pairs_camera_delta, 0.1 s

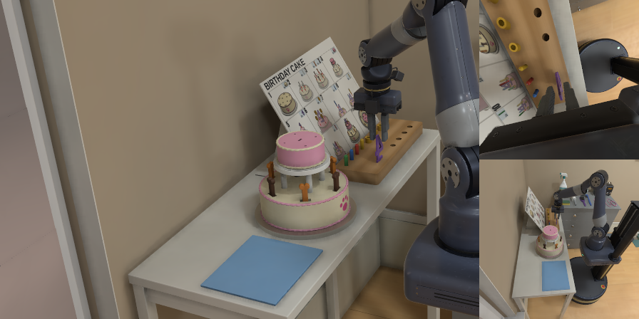R 357 -62 1978, 11 90 41, 86 13 -50, 21. Base. Camera 1740, -11 -90 -41

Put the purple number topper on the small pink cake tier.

position x=+2 y=+17 z=+8 rotation rx=+0.1 ry=+0.0 rz=+0.0
